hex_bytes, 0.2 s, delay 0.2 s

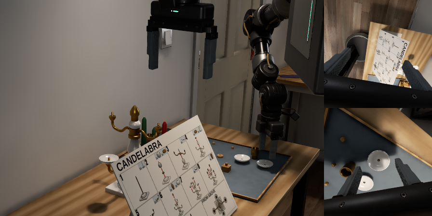R 387 638 1520, 0 100 1, 24 1 -97, 71. L 39 199 872, 0 100 0, -83 0 55, 110. Camera 1507, 1 31 95, 100 -3 0

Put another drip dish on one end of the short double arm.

8067FA8068008008005BB800800800800800800000
